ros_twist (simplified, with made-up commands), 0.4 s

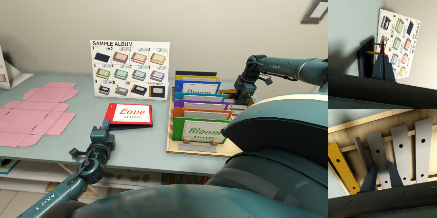R 303 -687 29, 0 0 -100, -76 65 0, 27. L 533 -65 52, 87 -49 -10, 1 -17 98, 1. Base. Head -36 44. Camera 96 -48 486, 58 -42 -69, -59 -81 0

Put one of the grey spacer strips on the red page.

right_twist: {linear: {x: -0.001, y: 0.001, z: 0.049}, angular: {x: 0.00, y: -0.01, z: -0.01}}
right_gripper: {position: 0.017}
left_twist: {linear: {x: 0.000, y: 0.000, z: 0.000}, angular: {x: 0.00, y: 0.00, z: 0.00}}
left_gripper: {position: 0.000}
cmd_vel: {linear: {x: 0.000, y: 0.000}, angular: {z: 0.000}}
head: {pan: 0.00, tilt: 0.00}
